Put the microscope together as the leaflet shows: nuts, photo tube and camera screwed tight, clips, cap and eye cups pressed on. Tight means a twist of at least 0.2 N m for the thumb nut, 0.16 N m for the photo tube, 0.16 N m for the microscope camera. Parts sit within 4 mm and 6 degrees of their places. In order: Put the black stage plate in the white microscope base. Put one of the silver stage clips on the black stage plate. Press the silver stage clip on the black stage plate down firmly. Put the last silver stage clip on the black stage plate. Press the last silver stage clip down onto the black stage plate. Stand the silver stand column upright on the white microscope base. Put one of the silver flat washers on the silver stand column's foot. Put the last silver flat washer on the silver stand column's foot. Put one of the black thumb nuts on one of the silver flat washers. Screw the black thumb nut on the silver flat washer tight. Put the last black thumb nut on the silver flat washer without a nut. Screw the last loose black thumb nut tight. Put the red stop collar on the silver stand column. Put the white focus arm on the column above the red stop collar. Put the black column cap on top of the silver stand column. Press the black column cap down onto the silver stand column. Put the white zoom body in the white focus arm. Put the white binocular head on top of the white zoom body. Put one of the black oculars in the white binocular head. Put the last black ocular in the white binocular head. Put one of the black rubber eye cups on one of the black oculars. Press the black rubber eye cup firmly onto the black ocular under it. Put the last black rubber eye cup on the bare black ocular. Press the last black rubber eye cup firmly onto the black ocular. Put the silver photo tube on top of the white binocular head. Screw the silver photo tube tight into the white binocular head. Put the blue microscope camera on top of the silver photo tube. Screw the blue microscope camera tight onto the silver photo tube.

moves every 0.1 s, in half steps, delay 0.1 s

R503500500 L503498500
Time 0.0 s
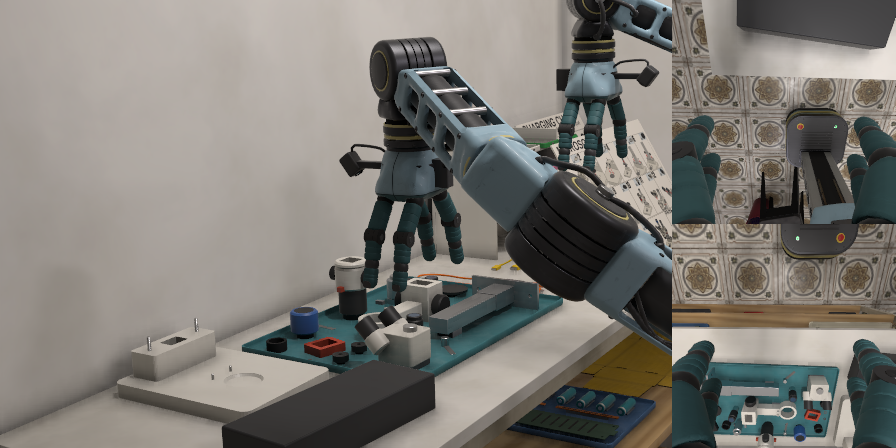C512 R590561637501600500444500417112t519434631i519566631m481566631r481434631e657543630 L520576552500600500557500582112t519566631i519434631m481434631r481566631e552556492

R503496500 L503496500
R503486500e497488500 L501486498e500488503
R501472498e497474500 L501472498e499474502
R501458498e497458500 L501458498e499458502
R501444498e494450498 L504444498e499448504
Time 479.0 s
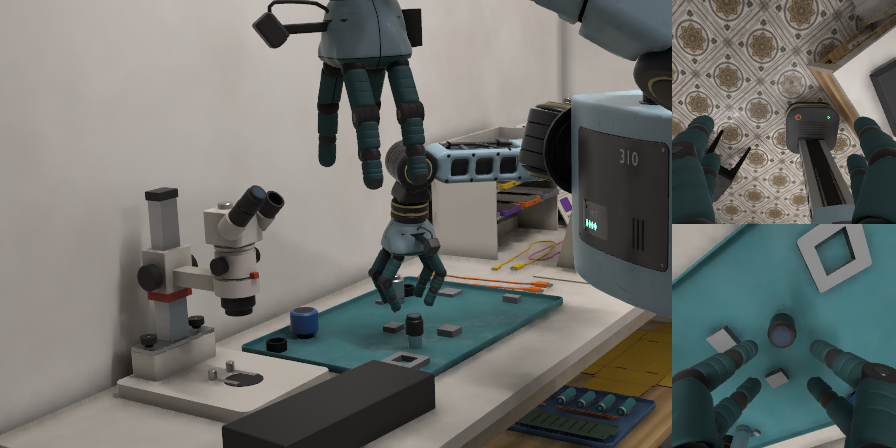C512 R524621676495599513408501461042t519471631i519529631m481529631r481471631e603568683 L506535478500600500473500596112t519566631i519434631m481434631r481566631e573514464

R506546501
R507556502e501480504
R506548501498502501500e499478506
R506530501
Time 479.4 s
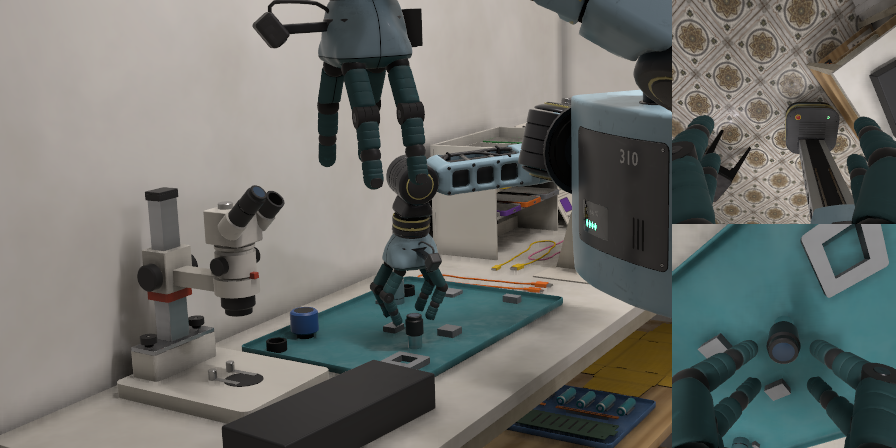C512 R525628676495599513408501461042t519471631i519529631m481529631r481471631e603567683 L506535478500600500473500596112t519566631i519434631m481434631r481566631e573514464

hold
hold
R502500499
hold
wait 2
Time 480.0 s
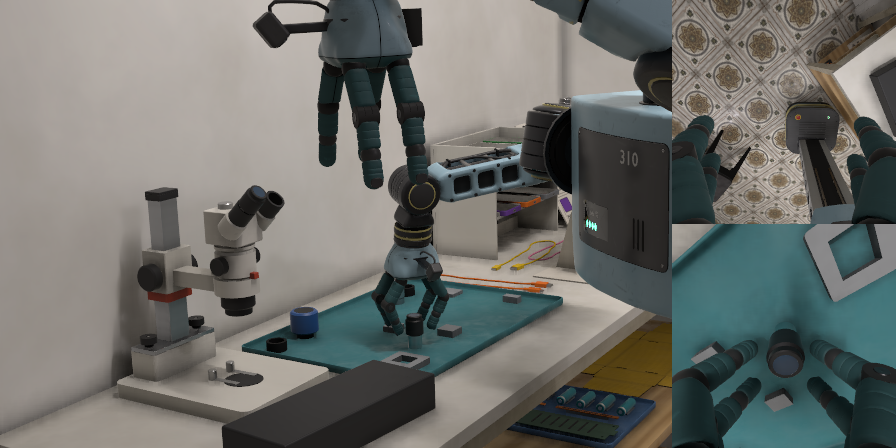C512 R525631676495599512408500462042t519471631i519529631m481529631r481471631e603565683 L506535478500600500473500596112t519566631i519434631m481434631r481566631e573514464

Rt500506500i500494500m500494500r500506500
Rt500512500i500488500m500488500r500512500
Rt500512500i500488500m500488500r500512500
Rt500507498i500489497m500489497r500510497
Rt500514494i500476490m500478490r500522491
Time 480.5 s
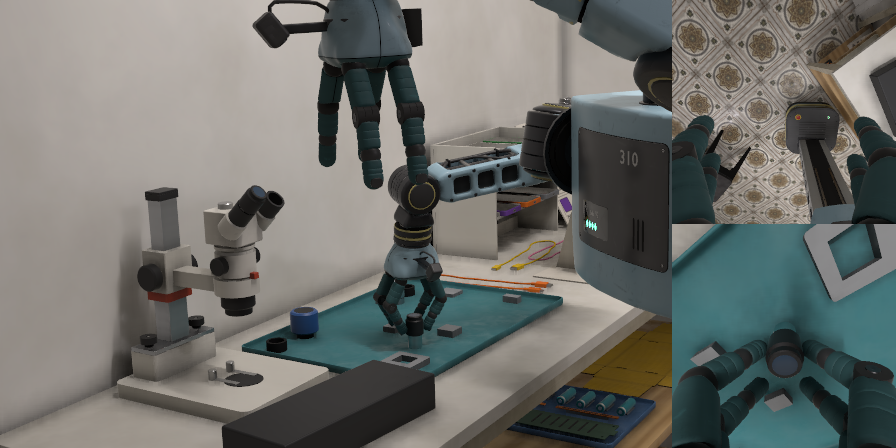C512 R525631676495599512408500462026t519480632i519522632m481520631r481480631e603565683 L506535478500600500473500596112t519566631i519434631m481434631r481566631e573514464

Rt500522489i500466482m500470483r500529484
Rt500520491i500469484m500478488r500522488
Rt500521491i500467483m500484491r500516491
Rt500520492i500468484m500485492r500515492
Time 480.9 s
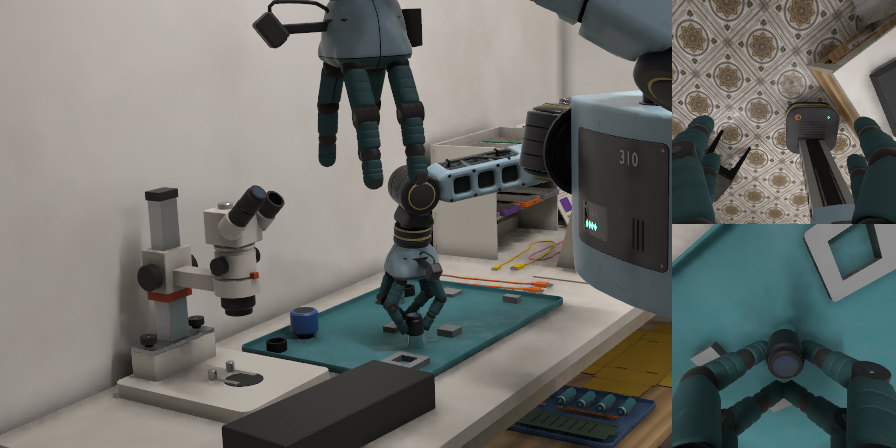C512 R525631676495599512408500462022t519482630i519520631m481505625r481494626e603565683 L506535478500600500473500596112t519566631i519434631m481434631r481566631e573514464

hold
Ri500469485m500486493
Rt500519493r500514493
Ri500470486m500487493
R503490500t500518493i500471486r500513493
R504476499i500472487m500488494r500512494
R504464499t500517494i500473488m500489495r500511495
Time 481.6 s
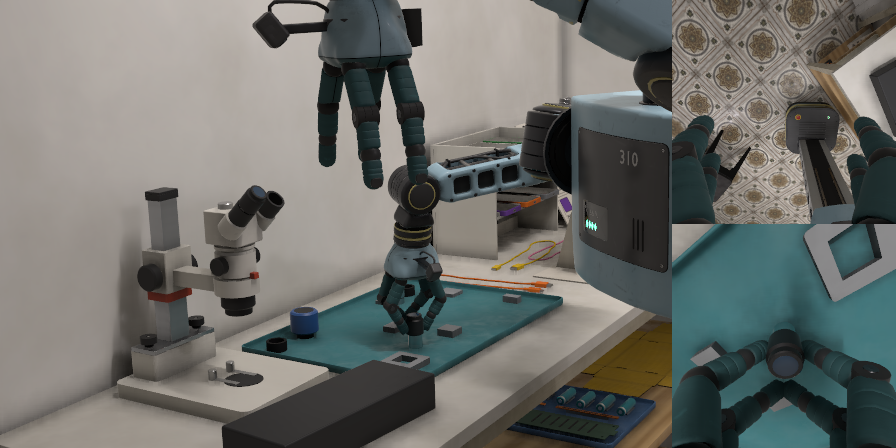C512 R525630676495599512408500462022t519482630i519520631m481505626r481494626e603565683 L506535478500600500473500596112t519566631i519434631m481434631r481566631e573514464

R504458499t500516494m500490495r500510495
R503464500i500474489
R502476499t500515494i500475489m500491495r500509495
Rt500515495i500476490m500492496
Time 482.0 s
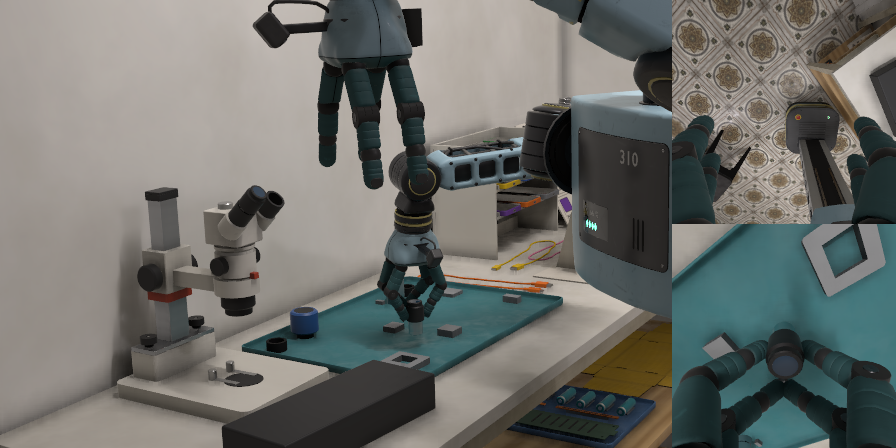C512 R525624676495599512408500462022t519481630i519520631m481505627r481494627e604564683 L506535478500600500473500596112t519566631i519434631m481434631r481566631e573514464

Rr500508496
hold
Rm500493496
R500496497
R490484485t500514495i500477491r500507496e484508505
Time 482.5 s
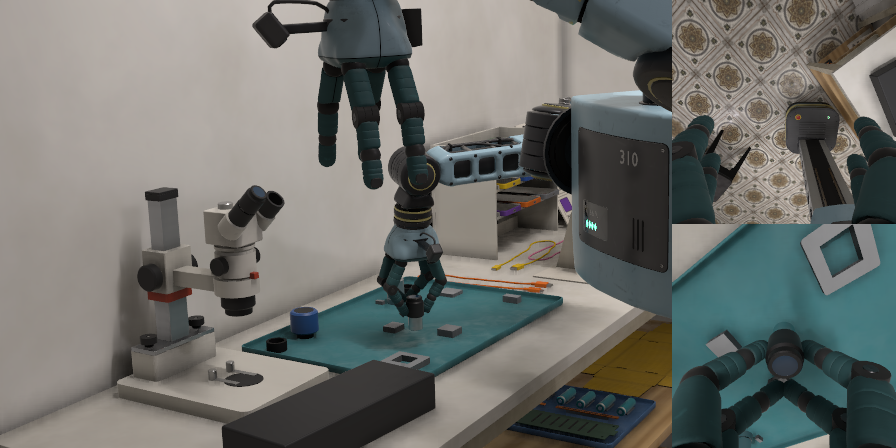C512 R525623676495599512408500462023t519481631i519520631m481505627r481494627e604564683 L506535478500600500473500596112t519566631i519434631m481434631r481566631e573514464

R475470469
R455456446
R438446427
R423440408e367488531
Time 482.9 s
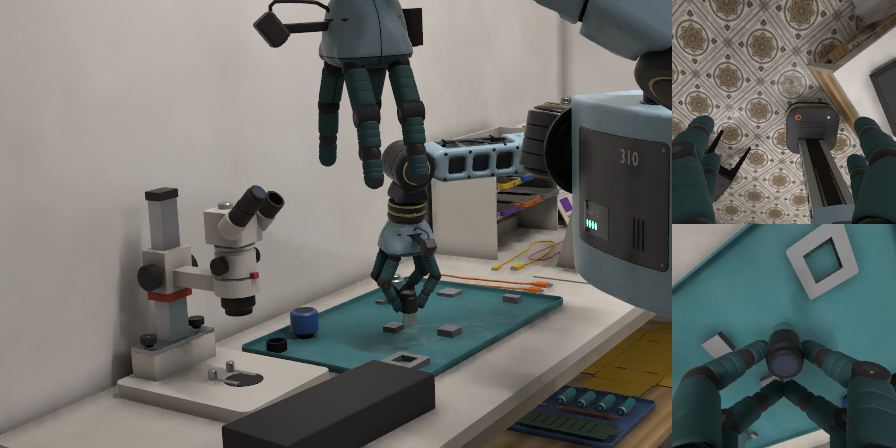C512 R522619672495599512408500462023t519481631i519520631m481505626r481494627e599565685 L506535478500600500473500596112t519566631i519434631m481434631r481566631e573514464

R416434396e349478525
R418426389500498500500e342470512
R427420387503496500500i500476490m500492496r500508496e342462497
R437414387515482503500
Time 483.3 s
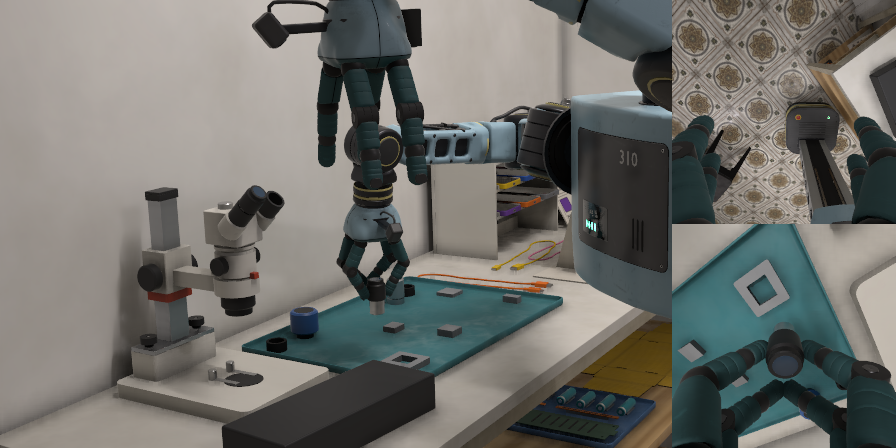C512 R508609656495599513408501462023t519481631i519520631m481505626r481494627e575561690 L506535479500600500473500596112t519566631i519434631m481434631r481566631e573514464

R444408386528466506500
R451404389543448509500
R456402389554436516500
R462398393557428524500
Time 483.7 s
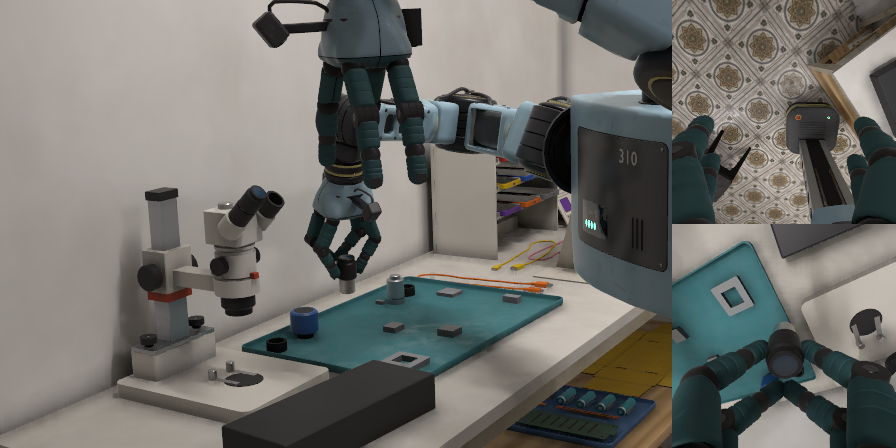C512 R497594638490596525415505448023t519481631i519520631m481505626r481494627e548552685 L506535479500600500473500596112t519566631i519434631m481434631r481566631e573514464

R467392399558424531500e402414411
R468386411554424536500e438408421
R468382431549428540500e477402442
R471388472538440536500e519424482
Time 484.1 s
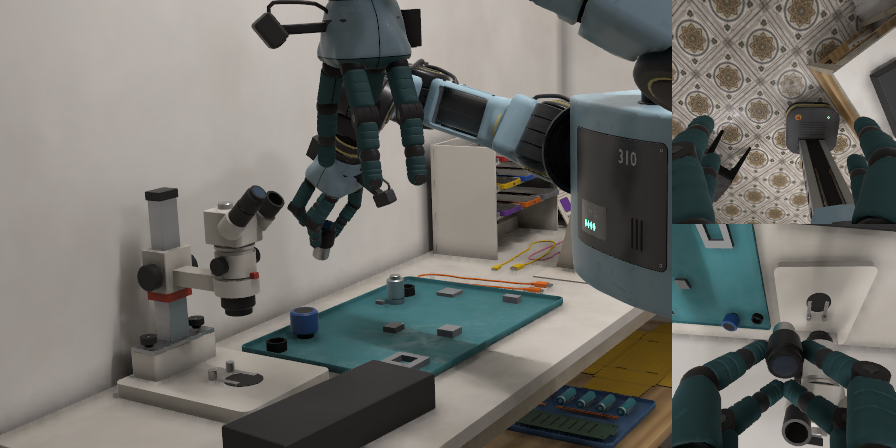C512 R490576621461580545442516420023t519481631i519520631m481505626r481494627e530538671 L506535478500600500473500596112t519566631i519434631m481434631r481566631e573514464

R473400514528454529500e544464524
R475430540516472518500
R479460547
R485482532
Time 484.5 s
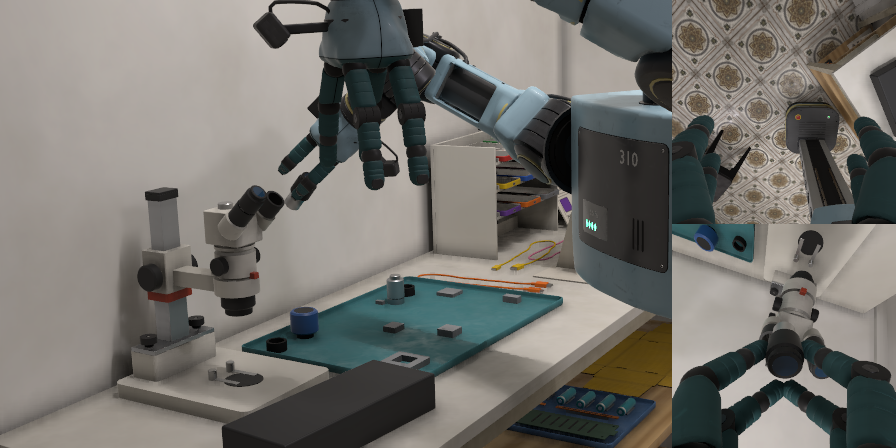C512 R484559619435563543464524410023t519481631i519520631m481505626r481494627e535529671 L506535478500600500473500596112t519566631i519434631m481434631r481566631e573514464

R492494516
hold
hold
hold
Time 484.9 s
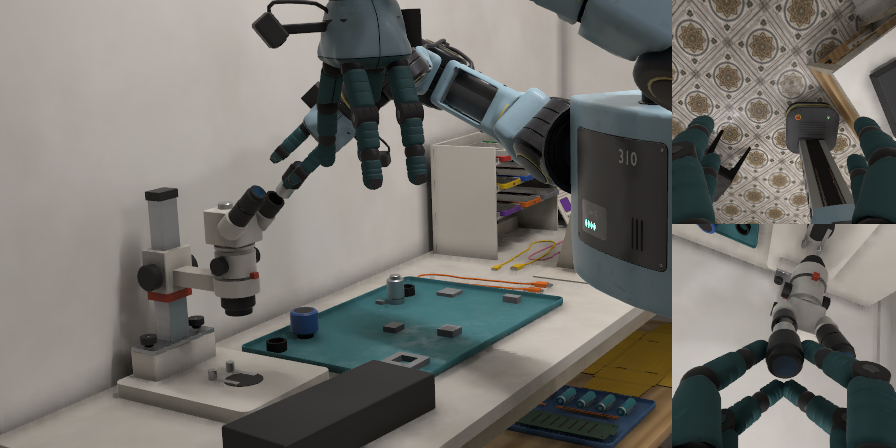C512 R482557624434562542465525409023t519481631i519520631m481505626r481494627e537532674 L506535478500600500473500596112t519566631i519434631m481434631r481566631e573514464

hold
R495502504501500504500
R492506506499500506500
R492506506
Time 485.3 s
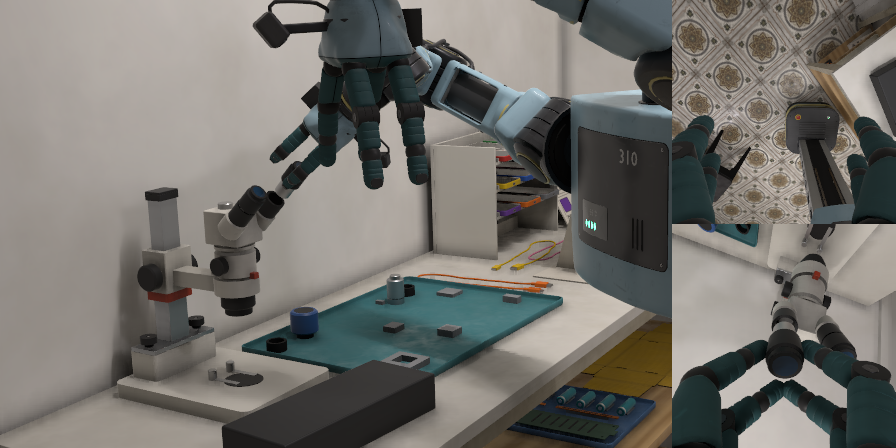C512 R481557624433561542465524410023t519481631i519520631m481505626r481494627e537532674 L506535478500600500473500596112t519566631i519434631m481434631r481566631e573514464

hold
hold
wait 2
R500502500
R498504501500498500500
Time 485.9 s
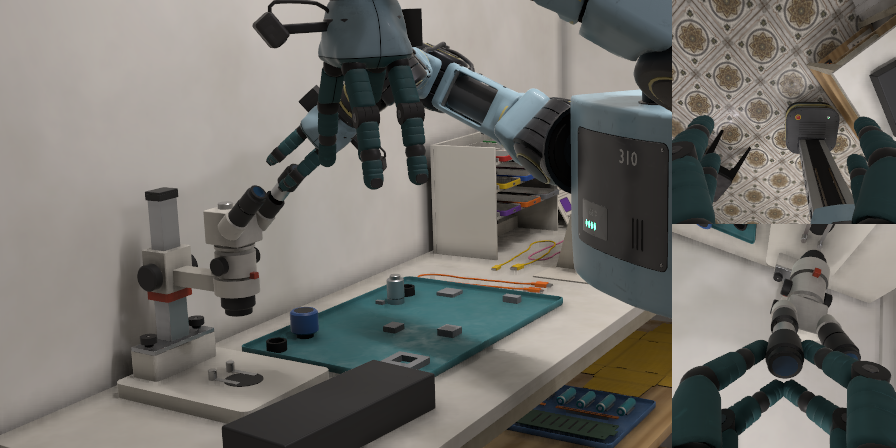C512 R480558625432560542465524409023t519481631i519520631m481505626r481494627e537533675 L506535478500600500473500596112t519566631i519434631m481434631r481566631e573514464

R495508504
R497508505
R495508507
R497508505
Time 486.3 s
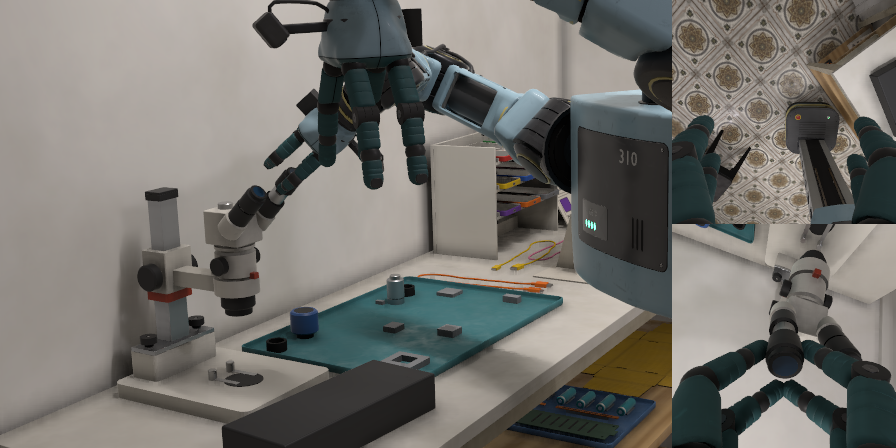C512 R479560625432560542465524409023t519481631i519520631m481505626r481494627e538534676 L506535478500600500473500596112t519566631i519434631m481434631r481566631e573514464

hold
hold
hold
hold
R497506505
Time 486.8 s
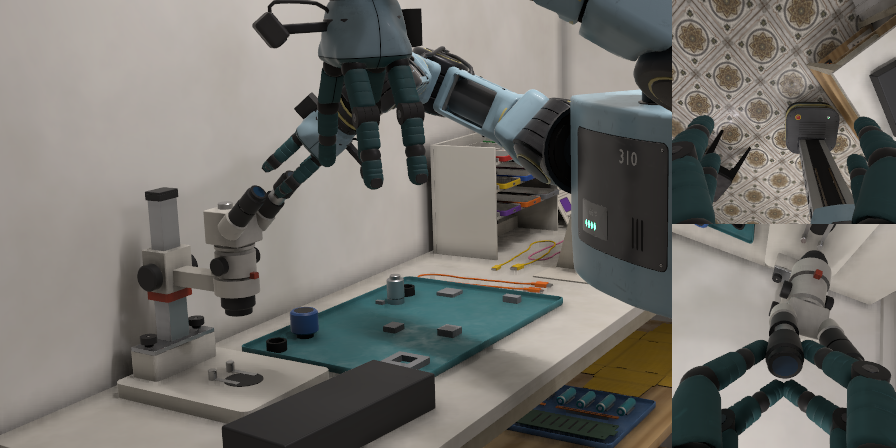C512 R479561626432560542465524409023t519481631i519520631m481505626r481494627e538535676 L506535478500600500473500596112t519566631i519434631m481434631r481566631e573514464

R492512509i501476489
R489516509i501476489
R491514507i501476489
Ri501476490
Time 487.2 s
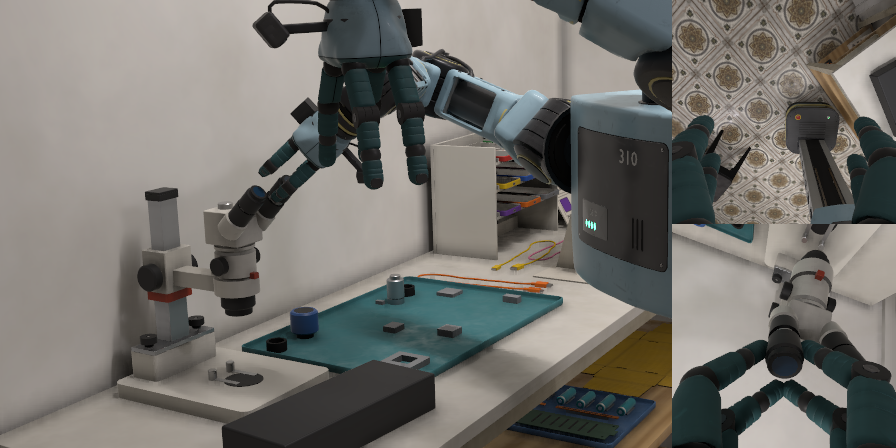C512 R477563627432560542465524409023t519481631i519520631m481505626r481494627e538536677 L506535478500600500473500596112t519566631i519434631m481434631r481566631e573514464

Ri501476490
Ri501475490r500509496
Ri501475490
Ri501476490
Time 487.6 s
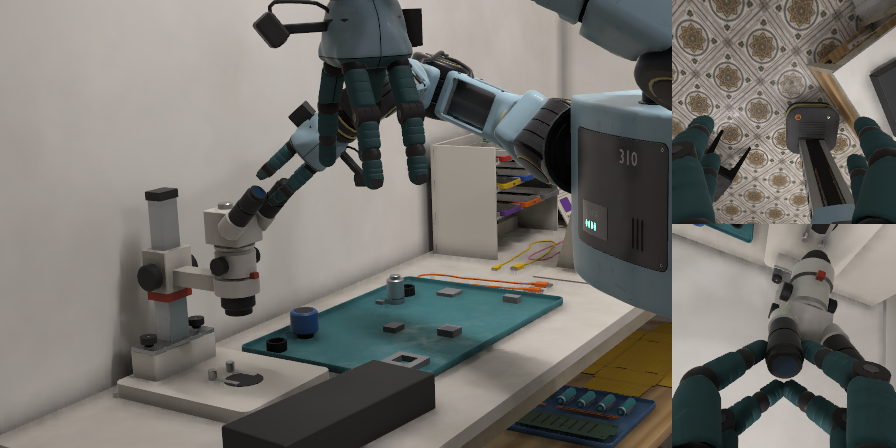C512 R476563627432560542465524409023t519481631i519520631m481505626r481494627e538537677 L506535478500600500473500596112t519566631i519434631m481434631r481566631e573514464

Ri501476489r500508496
Rt500507498i501487496m500496498r500504498
Rt500499500i500499500m500499500r500500499
Rt500498500i500502500m500502500r500498500
Rt500496500i500504500m500504500r500496500
R501500502t500492500i500508500m500514502r500488502
Rt500492500m500516503r500485503
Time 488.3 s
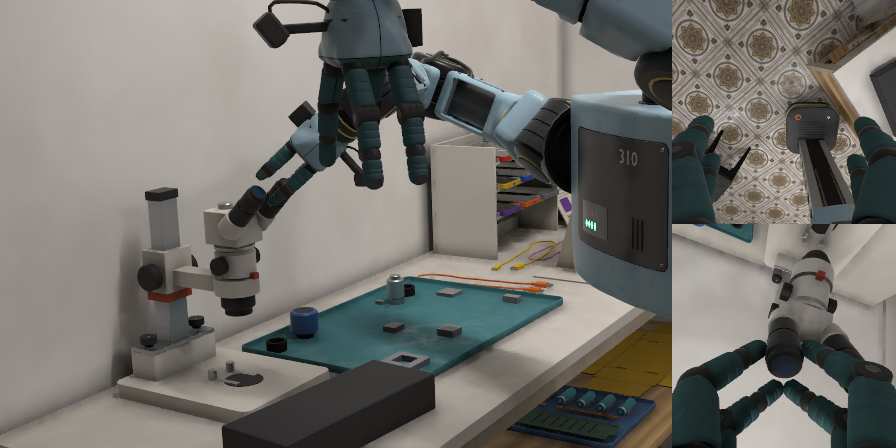C512 R476563627432560542465524409028t519478631i519522631m481507627r481491627e538537677 L506535478500600500473500596112t519566631i519434631m481434631r481566631e573514464

Rt500497500i500503500m500515503r500486503
Rm500510502r500491502
Rr500494501
Rm500503501
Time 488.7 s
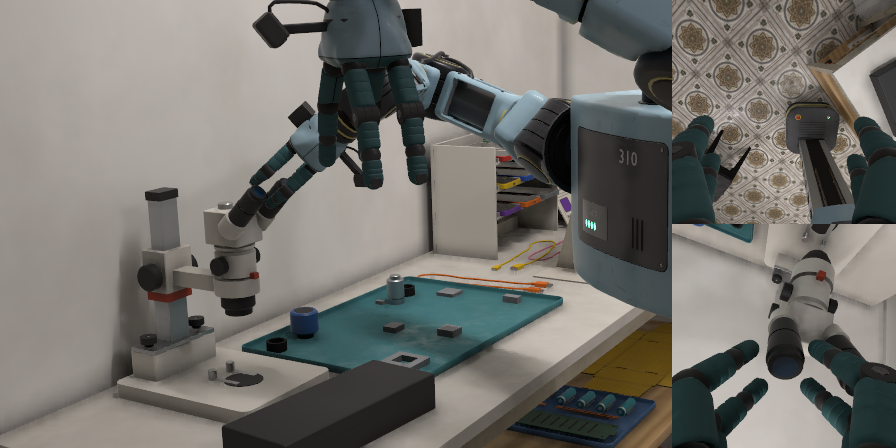C512 R476564627432560542465524409040t519472631i519528631m481524630r481477630e538537677 L506535478500600500473500596112t519566631i519434631m481434631r481566631e573514464

R502498499m500502501r500498501
R503496498
R508490494
R519478488
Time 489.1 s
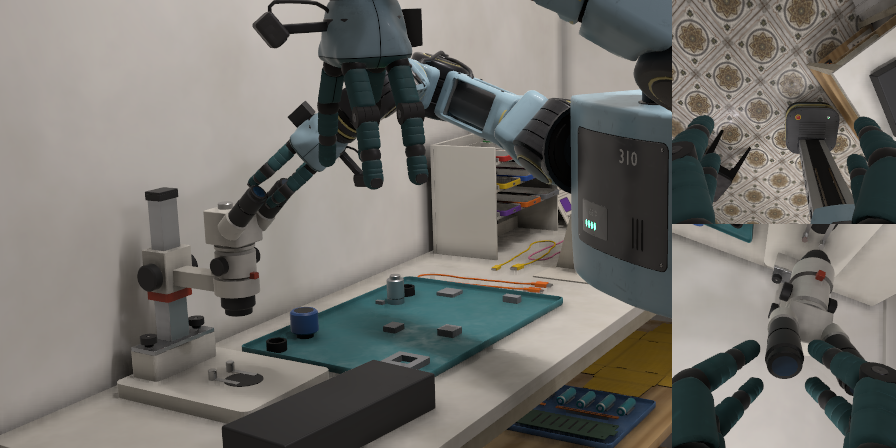C512 R476563627432560542465524409039t519473631i519528631m481527631r481473631e538537677 L506535478500600500473500596112t519566631i519434631m481434631r481566631e573514464

R528470483
R532468482
R526474485
hold
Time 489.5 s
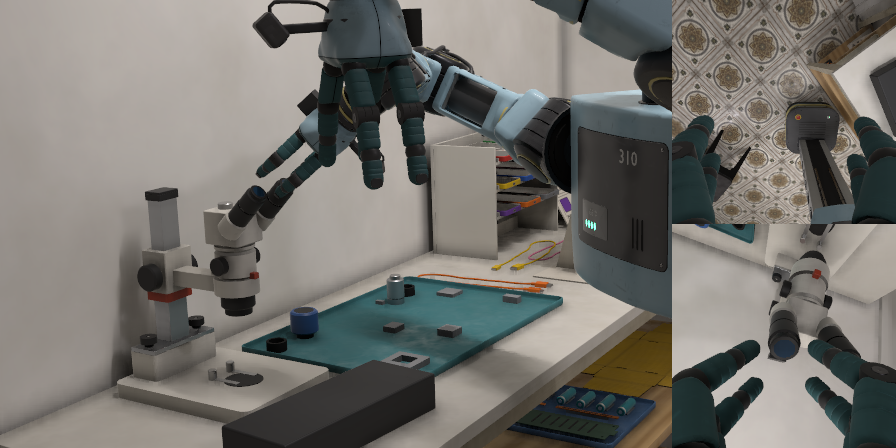C512 R480559625432560541466523409039t519473631i519528631m481527631r481473631e538535676 L506535478500600500473500596112t519566631i519434631m481434631r481566631e573514464

hold
hold
hold
R494478502t500496500i500503500m500504500r500496500
R483456508
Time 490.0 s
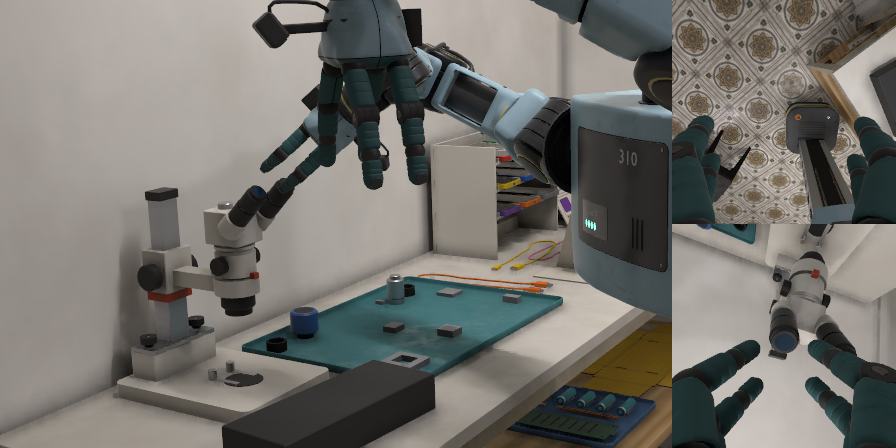C512 R481558624432560542465524409039t519473631i519528631m481527631r481473631e537533675 L506535478500600500473500596112t519566631i519434631m481434631r481566631e573514464

R458438528i500503500e510490503
R439438555e517504512
R447466595e538542539
R472502629
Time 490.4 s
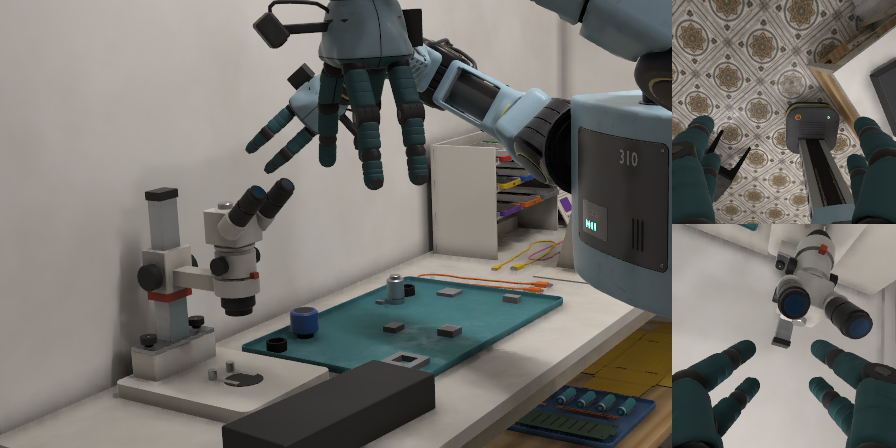C512 R475550628432561541465524409045t519469631i519530631m481531631r481470631e538532676 L506535478500600500473500596112t519566631i519434631m481434631r481566631e573514464

R505538646
R527558647501502502500
R542570640499512498500
R547576634495524494500e583620519
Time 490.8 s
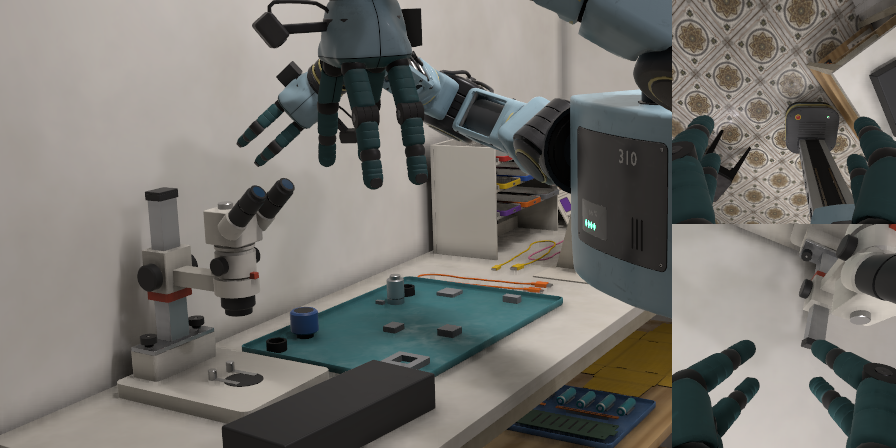C512 R473553650432561541466523409046t519469631i519531631m481531631r481470631e550550685 L506535479500600500473500596112t519566631i519434631m481434631r481566631e573514464

R550578629490540487500e566592507
R550580626486552483500e552564502
R553580626481564482500e544532501
R556580626477570480500e542504505
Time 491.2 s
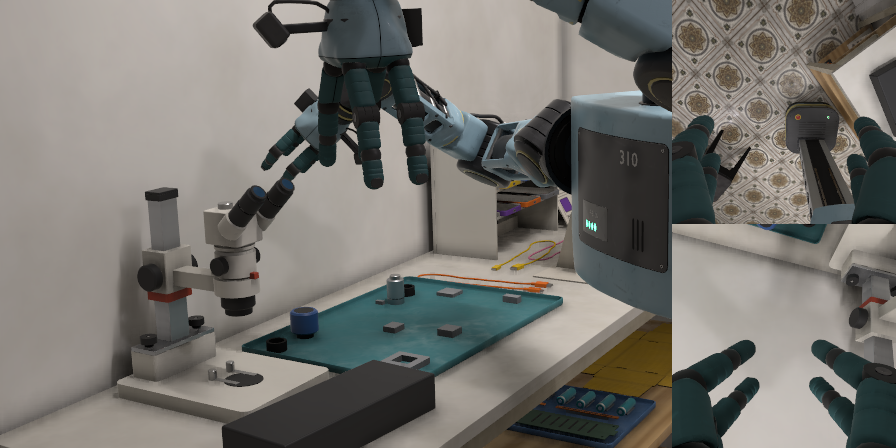C512 R480565672443566549451521415046t519469631i519531631m481531631r481469631e563567688 L506535478500600500473500596112t519566631i519434631m481434631r481566631e573514464

R558580625472578481500e540482509
R560580625469582483500e539468510
R564578627465586487500e535464508
R569578629464588493500e536466507
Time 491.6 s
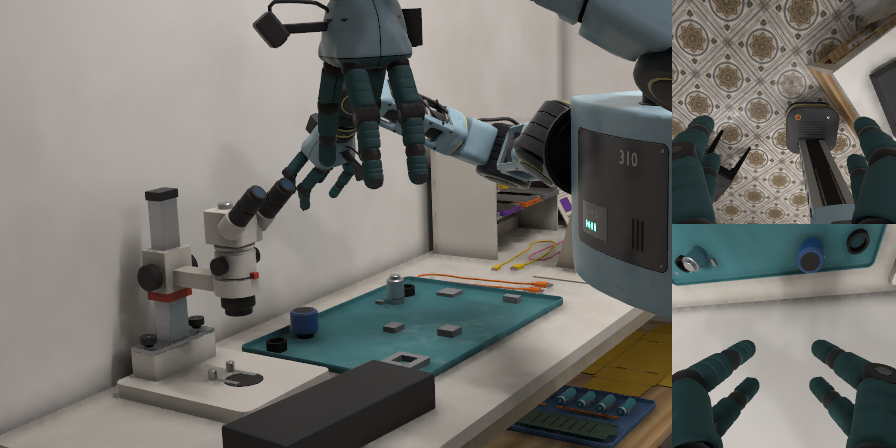C512 R490579693473579555422516439046t519469631i519531631m481531631r481469631e570567689 L506535478500600500473500596112t519566631i519434631m481434631r481566631e573514464

R571580630462588497500e529474505
R573582628463588501500e524492501
R576582623464584506500e517508499
R581580619467582510500
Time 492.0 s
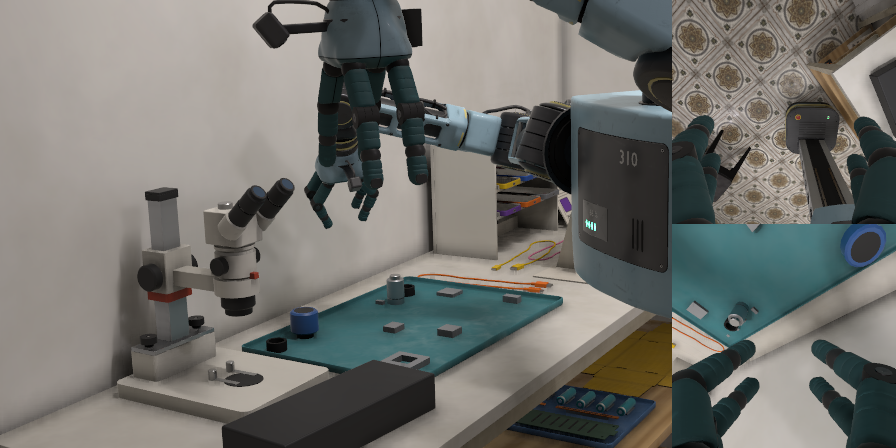C512 R501593715501591542402510481046t519469631i519531631m481531631r481469631e575563690 L506535478500600500473500596112t519566631i519434631m481434631r481566631e573514464

R584582617471576512500
R586582616476570514500
R585584614480560516500
R582584608486550514500
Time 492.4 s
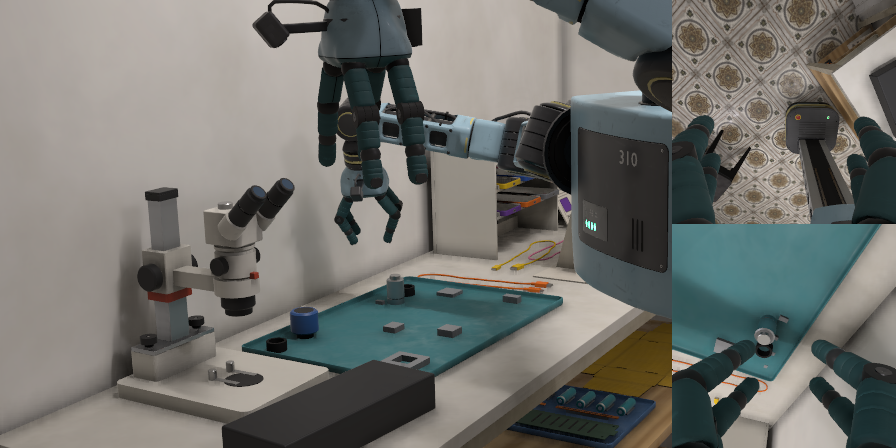C512 R514607734509597521403504523046t519469631i519531631m481531631r481469631e578565689 L506535479500600500473500596112t519566631i519434631m481434631r481566631e573514464

R574580597492534509500
R561574581497520505500
R546562558
R531548539
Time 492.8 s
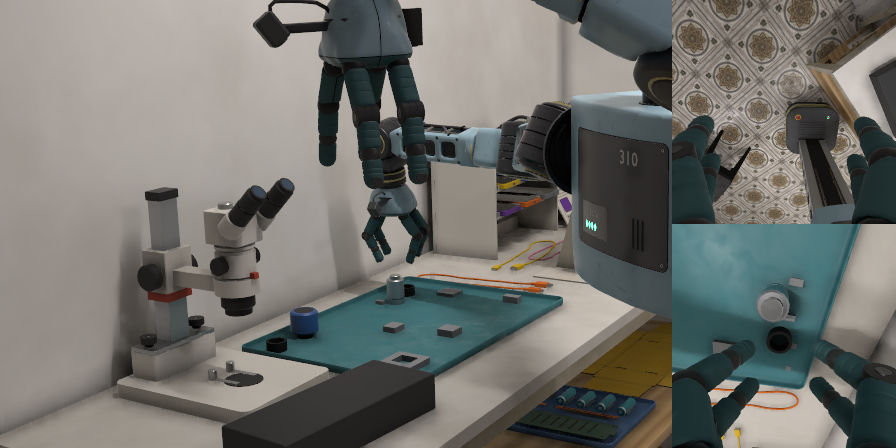C512 R526621751507599511411502545046t519469631i519531631m481531631r481469631e576566689 L506535479500600500473500596112t519566631i519434631m481434631r481566631e573514464

R519528521
hold
hold
hold
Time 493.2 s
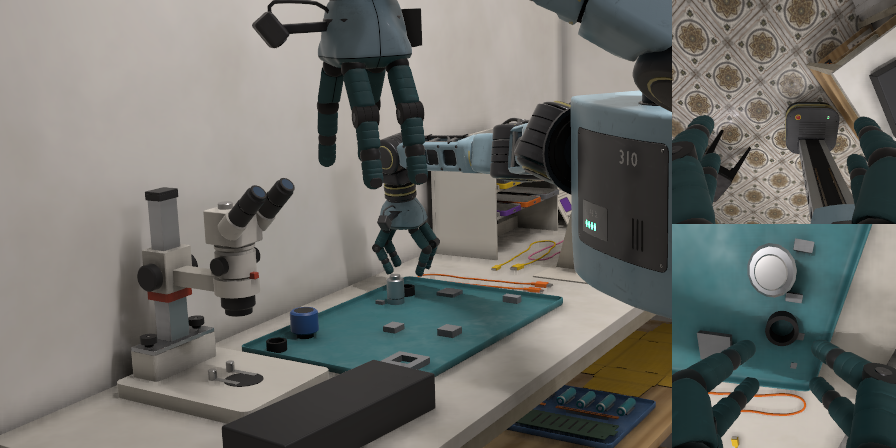C512 R530628756507599511411501546046t519469631i519531631m481531631r481469631e574567689 L506535479500600500473500596112t519566631i519434631m481434631r481566631e573515464

hold
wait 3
R502498496
Re500510497
hold
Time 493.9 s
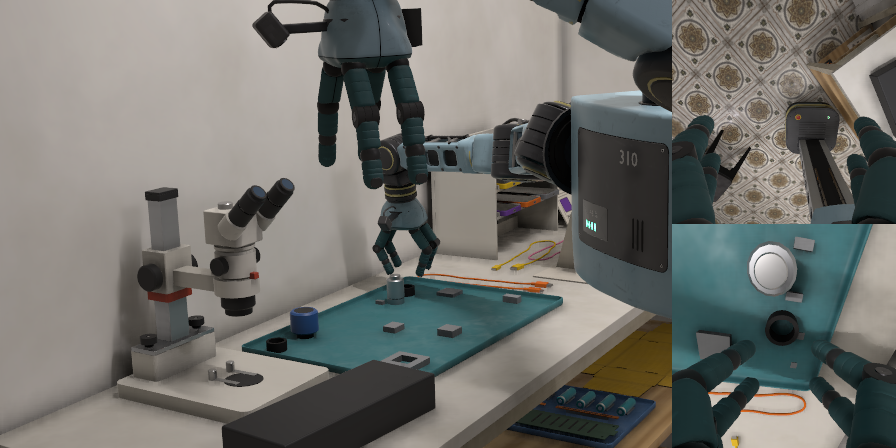C512 R530628756507599512411501546046t519469631i519531631m481531631r481469631e574567689 L506535478500600500473500596112t519566631i519434631m481434631r481566631e573514464

hold
hold
hold
R503520498501500502500
R505542496
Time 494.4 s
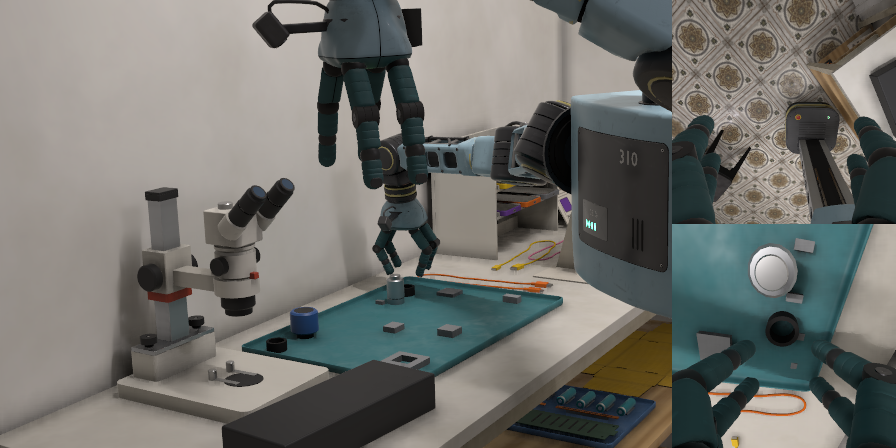C512 R530628756507599512411501546046t519469631i519531631m481531631r481469631e574568689 L506535479500600500473500596112t519566631i519434631m481434631r481566631e573514464

R505550496
R503544498
R502526499
hold
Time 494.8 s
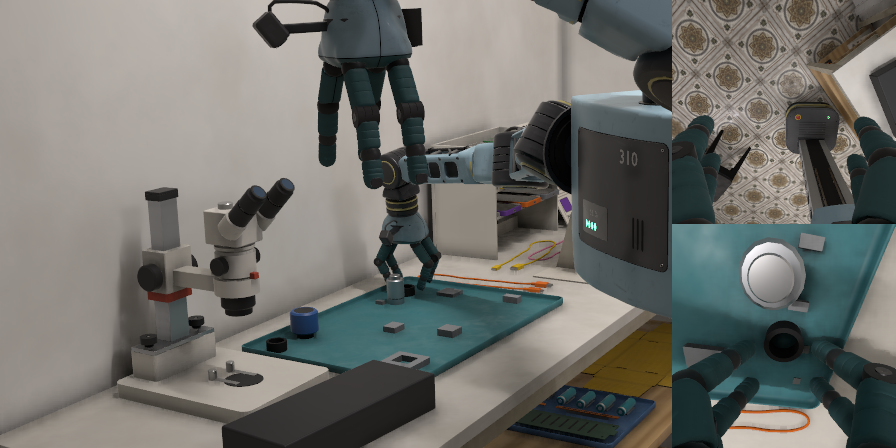C512 R530635755507599512411500546046t519469631i519531631m481531631r481469631e574570688 L506535479500600500473500596112t519566631i519434631m481434631r481566631e573514464

hold
R503500500
hold
Ri500501500
hold
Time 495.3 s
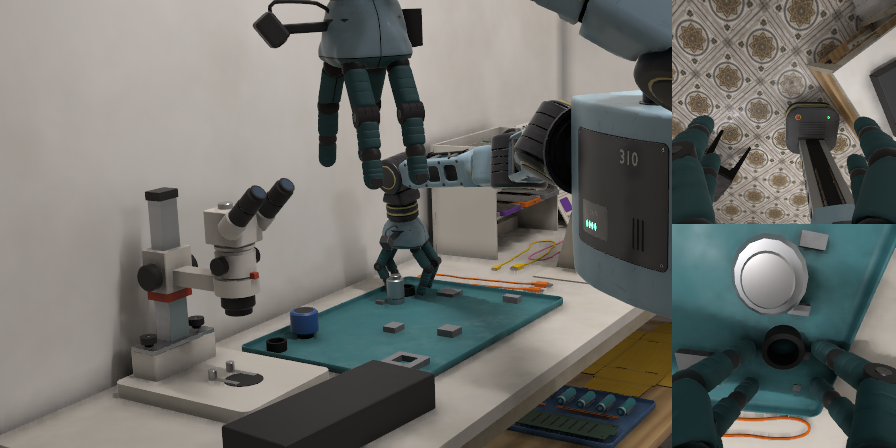C512 R530637756506599512411500546046t519469631i519530631m481531631r481469631e573570688 L506535478500600500473500596112t519566631i519434631m481434631r481566631e573514464

Rt500512500i500488500m500488500r500512500
hold
Rt500511500i500488500m500489500r500511500
Rt500509497i500484495m500484495r500516495
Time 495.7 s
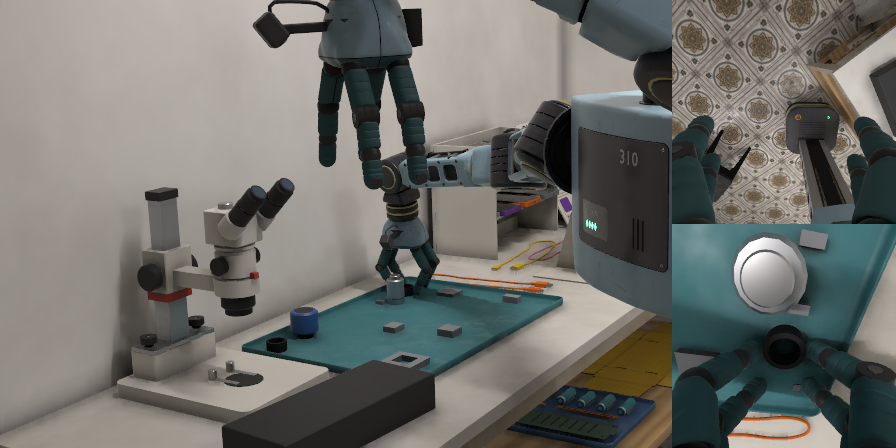C512 R530637756506599512411500546030t519478631i519524632m481522631r481479631e573570688 L506535478500600500473500596112t519566631i519434631m481434631r481566631e573514464

Rt500519492i500469486m500472487r500528486
Rt500523489i500463480m500469482r500531482
R503500498t500517493i500471486m500486492r500514492
Rt499513495i500476490m500495497r500505497
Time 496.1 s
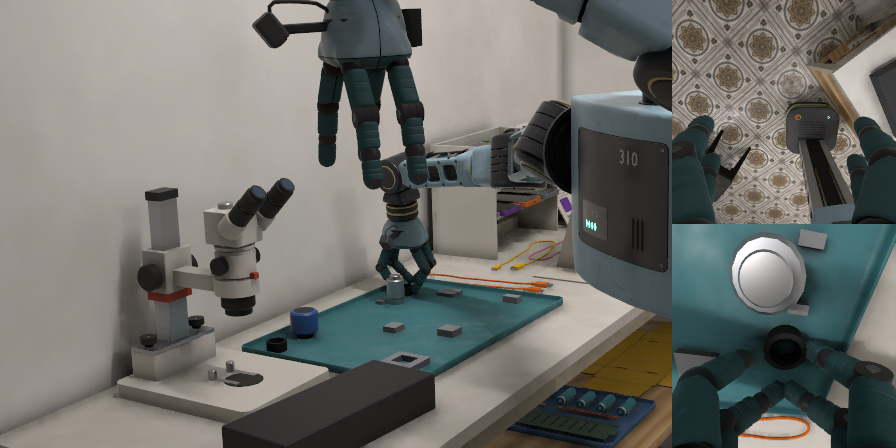C512 R530637756506599512411500546026t519480630i519522631m481505625r481495625e573570688 L506535478500600500473500596112t519566631i519434631m481434631r481566631e573514464

hold
R503498498t500514495i500474489m500492496r500507496
R502486499t500516494i500472488m500490495r500509495
R502472499i500472487r500510495
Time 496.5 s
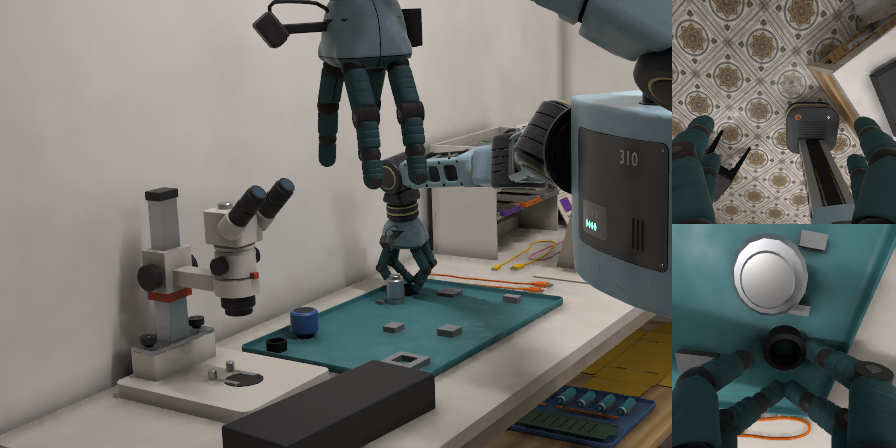C512 R530637755506599512411500546026t519479630i519522631m481506626r481494625e573570688 L506535478500600500473500596112t519566631i519434631m481434631r481566631e573514464

R502460499t500511496i500479492m500497499r500503499
R503460498t500506498i500488496m500505502r500496502
R503472498t500507498i500486495m500503501r500497501
R500484497t500510497i500483493m500498499r500502499
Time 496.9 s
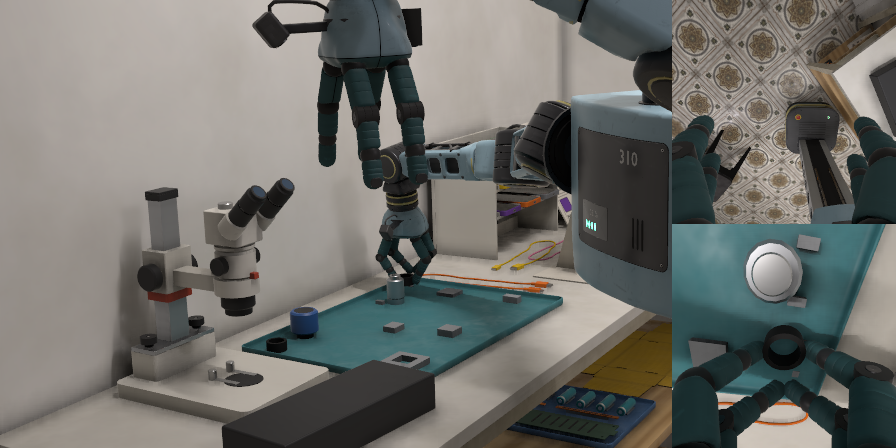C512 R530631755506599512411500546027t519478630i519522631m481508627r481493626e574569689 L506535478500600500473500596112t519566631i519434631m481434631r481566631e573514464

Rt500508498i500486495m500500499r500499500
Rt500509498i500485495m500499500r500501500
hold
Rt500510497m500499500
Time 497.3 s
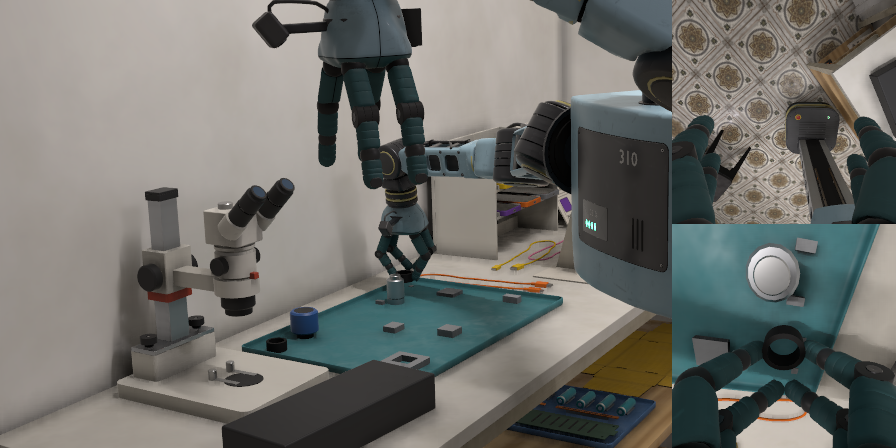C512 R530630755506599512411500546027t519478630i519522631m481508626r481492626e575568689 L506535479500600500473500596112t519566631i519434631m481434631r481566631e573514464

R502486499
R500464497
R494430492502494499500
R483400485502486496500i499484494r500501499
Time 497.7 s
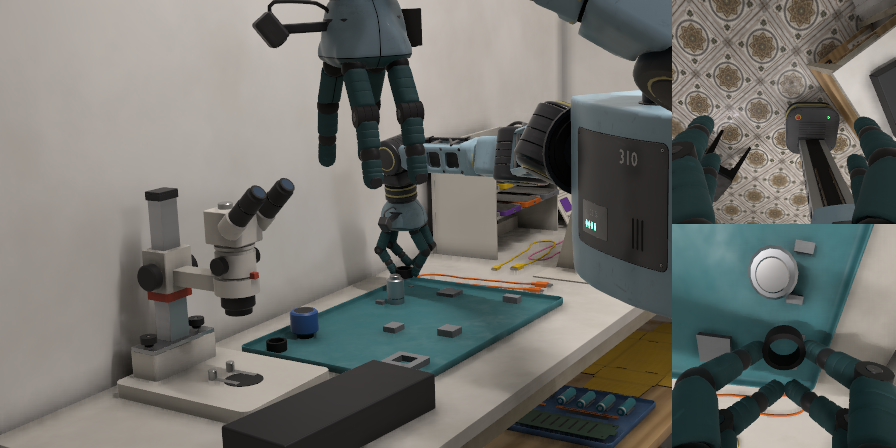C512 R530627755506599512411500546027t519479630i519522631m481508627r481493627e575568689 L506535479500600500473500596112t519566631i519434631m481434631r481566631e573514464

R461382470505472491500t500512496i499481493m500496498r500504498
R433382454507456487500t500514495i499478491m500493496r500507496
R410394431511440481500t500516494i499475489m500491495r500509495
R400410411516430478500t500518493i499472487m500489494r500511494
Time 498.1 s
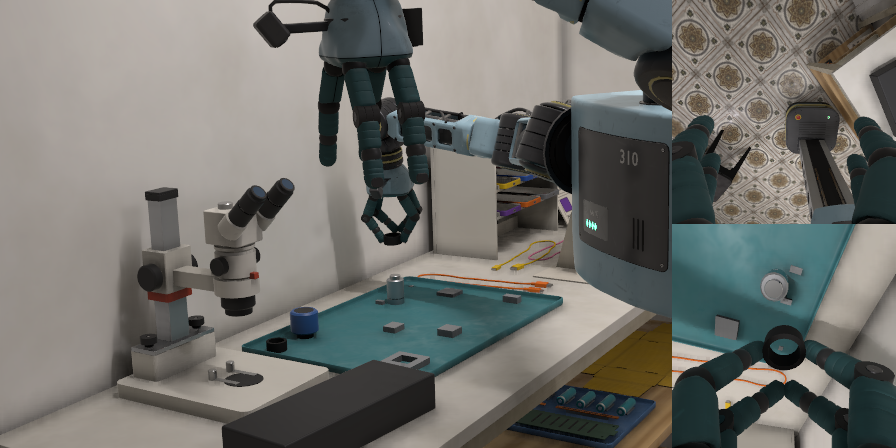C512 R522608750508598517405503530027t519479630i519522631m481506626r481494626e575563690 L506535478500600500473500596112t519566631i519434631m481434631r481566631e573514464

R403422393520420477500t500520492i499469485m500486492r500514492e480486500
R410426380524414479500i499468484e487494500
R421426371526410482500i499468484
R429422368529406485500i499468484
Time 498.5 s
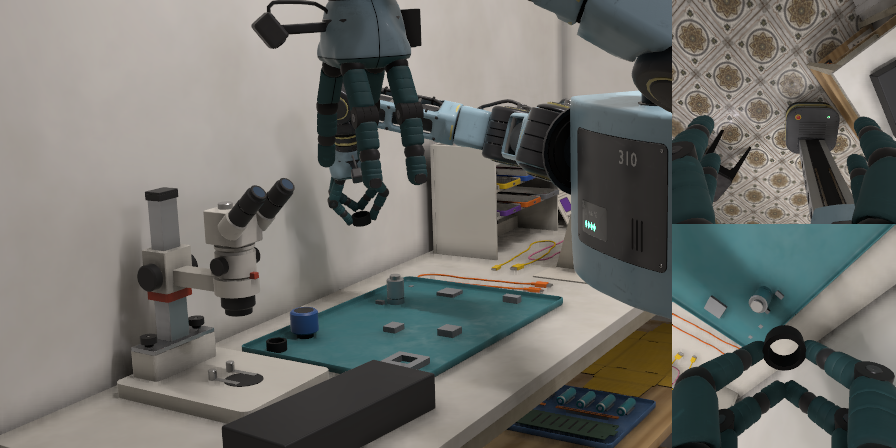C512 R506595733509594533402515486026t519479630i519521631m481506625r481495625e572560690 L506535478500600500473500596112t519566631i519434631m481434631r481566631e573514464

R437422364531404488500
R440422362533402494500i499469485
R443424359534404498500
R443424359534404504500e492498499
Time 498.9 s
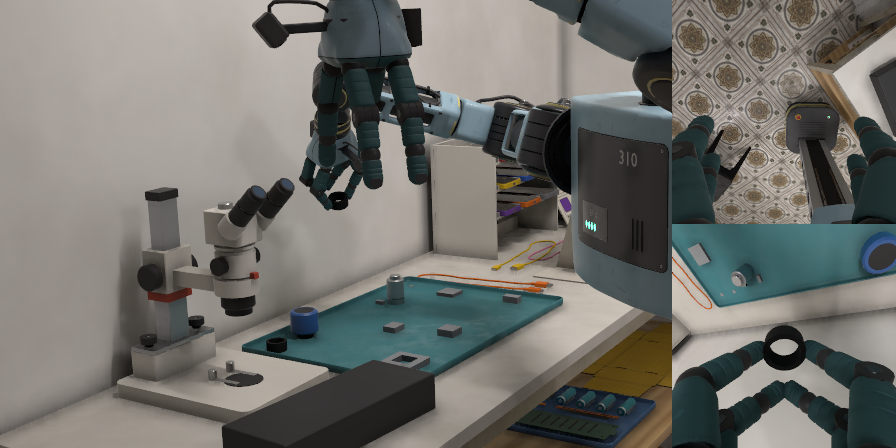C512 R494582712491586551424528441026t519479630i519522631m481506625r481495625e572559690 L506535478500600500473500596112t519566631i519434631m481434631r481566631e573514464

R443426359531408507500e484500500
R444428361529412511500e482498499
R446428360526418513500e470494498
R447424358522424515500t500519493i499469485m500487493r500513493
